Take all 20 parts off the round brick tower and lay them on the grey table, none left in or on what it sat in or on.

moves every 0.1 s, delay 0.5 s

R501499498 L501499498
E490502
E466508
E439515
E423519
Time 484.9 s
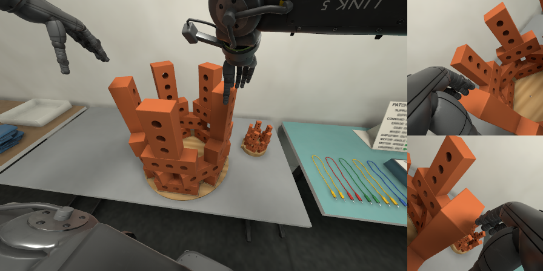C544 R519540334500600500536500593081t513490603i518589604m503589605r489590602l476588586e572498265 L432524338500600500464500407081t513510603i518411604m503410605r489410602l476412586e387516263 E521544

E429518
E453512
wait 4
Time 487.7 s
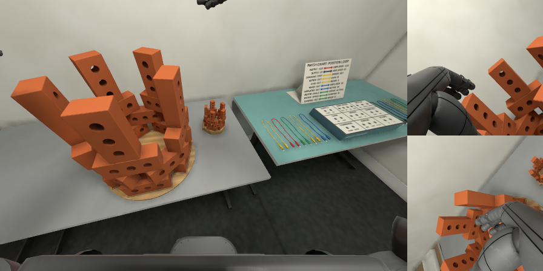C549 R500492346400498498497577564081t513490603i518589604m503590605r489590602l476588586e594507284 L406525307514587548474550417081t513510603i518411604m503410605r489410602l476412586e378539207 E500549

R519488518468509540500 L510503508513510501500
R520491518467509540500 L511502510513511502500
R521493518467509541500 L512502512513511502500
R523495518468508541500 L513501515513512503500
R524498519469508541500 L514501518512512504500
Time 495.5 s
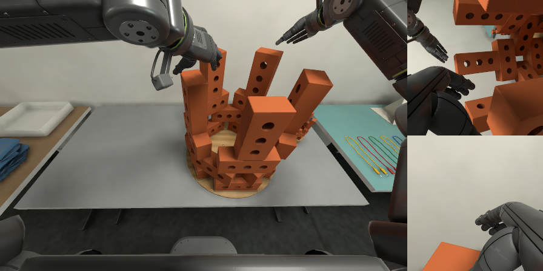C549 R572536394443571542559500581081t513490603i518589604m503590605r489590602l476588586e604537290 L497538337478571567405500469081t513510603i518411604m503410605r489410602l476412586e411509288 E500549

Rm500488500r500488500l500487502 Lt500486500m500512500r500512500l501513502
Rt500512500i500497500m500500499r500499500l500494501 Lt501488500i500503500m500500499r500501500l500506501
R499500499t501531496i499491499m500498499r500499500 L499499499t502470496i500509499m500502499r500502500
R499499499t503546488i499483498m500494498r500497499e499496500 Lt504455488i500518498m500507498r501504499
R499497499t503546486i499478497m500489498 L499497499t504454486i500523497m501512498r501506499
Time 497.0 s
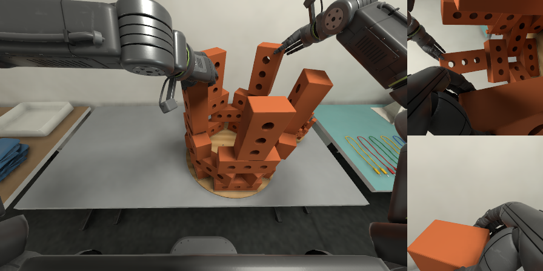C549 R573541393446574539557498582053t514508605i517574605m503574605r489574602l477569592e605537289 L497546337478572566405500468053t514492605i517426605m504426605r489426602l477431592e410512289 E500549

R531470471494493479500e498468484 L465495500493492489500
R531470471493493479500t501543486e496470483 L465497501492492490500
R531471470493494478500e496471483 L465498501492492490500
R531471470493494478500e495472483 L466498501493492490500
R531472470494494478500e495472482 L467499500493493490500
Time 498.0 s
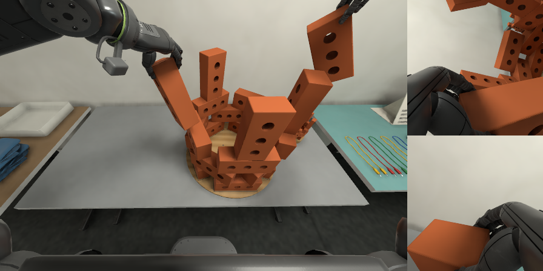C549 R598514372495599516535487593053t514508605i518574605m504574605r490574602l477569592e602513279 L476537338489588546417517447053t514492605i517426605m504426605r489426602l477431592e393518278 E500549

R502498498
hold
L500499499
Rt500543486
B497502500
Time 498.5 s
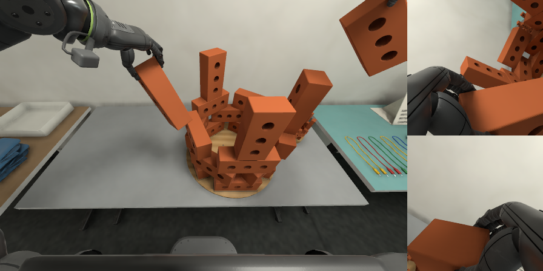C549 R610505363517598508524488596053t514508605i518574605m504574605r490574602l477569592e601504273 L466537338495592539423522440053t513492605i517426605m504426605r489426602l477431592e387523273 E500549

B488508500
B475517501
B464525501
B456530501
B451532501
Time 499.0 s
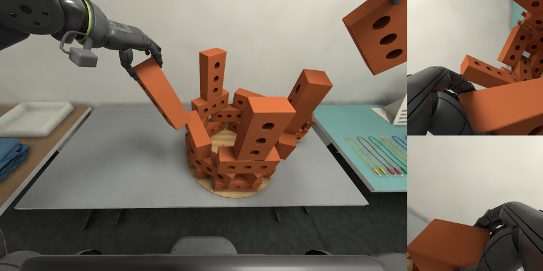C549 R610505362518598508524488596053t513508605i518574605m504574605r490574602l477569592e600504272 L465537338495592539424522439053t513492605i517426605m504426605r489426602l477431592e387524273 E500549

B451532501
B456530501
B465524501
B476516501
B489508501
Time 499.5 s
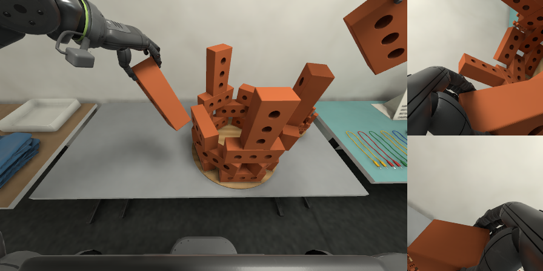C549 R610504362518598508524487596053t512508605i518574605m504574605r490574602l477569592e599504269 L465536337495592539424522439053t513492605i517426605m504426605r489426602l477431592e385524269 E500549

hold
R504502502
hold
hold
Rt503543486
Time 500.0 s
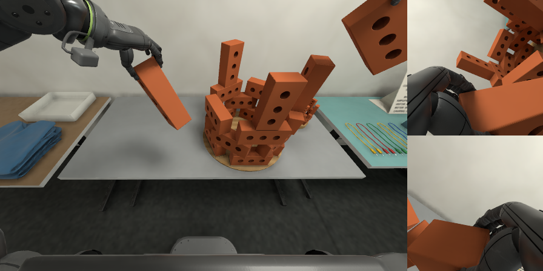C548 R610504363518598508524487596053t512508605i518574605m504574605r490574602l477569592e601504275 L466537339495592539424522439053t513492605i517426605m504426605r489426602l477431592e388524275 E500549

hold
hold
hold
hold
Lt500457486i500526496r501507499
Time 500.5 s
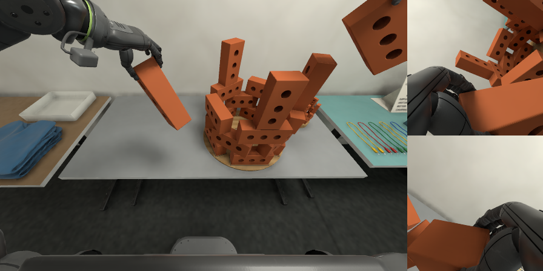C549 R610505362518598508524488596053t512508605i518574605m504574605r490574602l477569592e600504272 L465537338495592539424521439053t513492605i517426605m504426605r489426602l477431592e387523272 E500549

hold
hold
R507501491500500498500 L494506499499499498500
R516505484499499497500 L488515500497497496500
R527513474498498494500 L479526500495495493500t504457486m500515498r501508500
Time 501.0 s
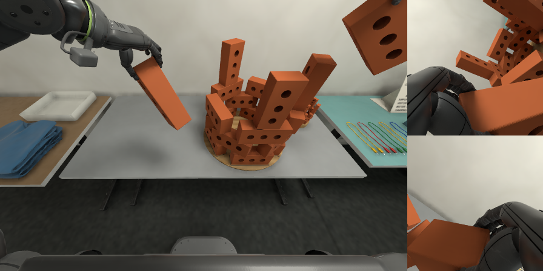C549 R610505362518598508524488596053t512508605i518574605m504574605r490574602l477569592e600504272 L466537338495592539424522439053t513492605i517426605m504426605r489426602l477431592e387523273 E500549

R533523467497498493500e533517469 L473534499493493491500
R533537466497497491500e538525466 L467540499492492489500
R530549469497497491500e537532467 L463545500491491488500
R524559475496497491500e534538472 L461548501491491487500
R519564480496497491500 L460549501491491487500
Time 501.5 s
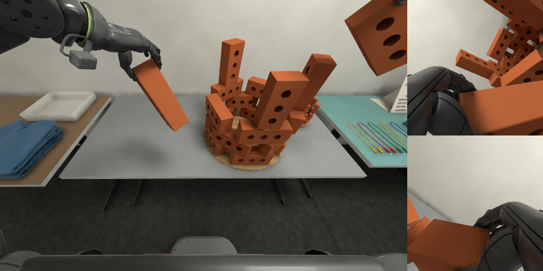C549 R613506359520598508523488597053t512508605i518574605m504574605r490574602l477569592e605506268 L463540339497593537425523437054t510492604i518427605m504426605r490425602l477431592e385527271 E500549

R514567485496497491500 L460549501491491487500t505457486r500508500
R512568487496497491500 L460549500490491487500
R510569488496497491500e517545488 L461548500490490487500
R508569489497497491500e514545488 L461549500490490487500
R507569491497497491500 L461549500491490487500
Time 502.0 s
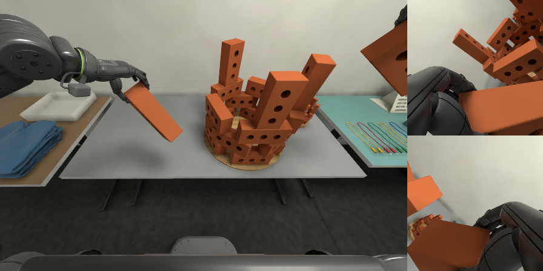C549 R626521348531595505518489598053t512508605i518574605m504574605r490574602l477569592e618516257 L451556339508596527436526427054t511492604i518427605m504426605r490425602l477431592e378538263 E500549

R506570492496497491500 L460549500491491487500
R504570493496497491500 L460549500491491487500
R503570494496497490500 L460549501491491487500t505457486
R502571495497497490500 L460549501491490487500
R502571496497497490500 L460549501491490488500
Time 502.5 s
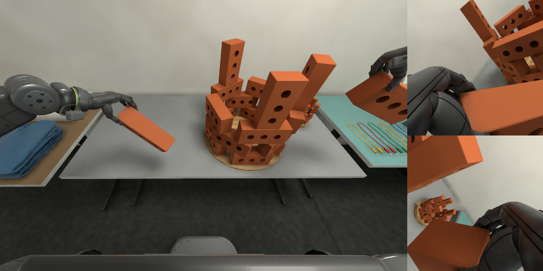C549 R631550343544590502513492599053t512508605i518574605m504574605r490574602l477569592e627535249 L435577340524596515452525416053t512492605i518427605m504426605r490426602l477431592e373548251 E500549

R501571496497497491500e500513505 L461550500490490488500e500503503
R501571497497497491500e500511511 L461549500491490488500
R500571497497497491500 L461549500491491487500
R500569498497497491500 L462548500491491487500
R499564498497497493500t504543486m500485498e494511524 L467545500492492489500e503507514
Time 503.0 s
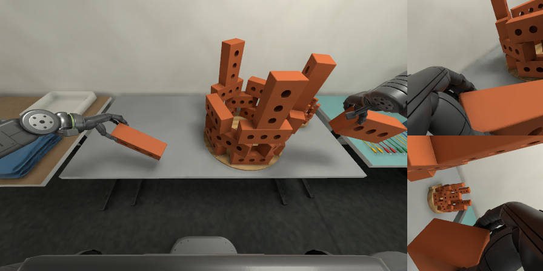C549 R634580341556583499508496600053t512508605i518574605m504574605r490574602l477569592e630547246 L419598340541591507468521408053t513492605i518427605m503426605r490426602l477431592e372552246 E500549

R499558498498498495500 L473541501493492490500e507526515
R500553498499499497500 L478538500494493491500e507534512
R500553498500499498500e493518523 L483541499493493490500e510541509
R500553499 L486542498493493491500e511540510
R499549499 L492539497495495494500e511535509
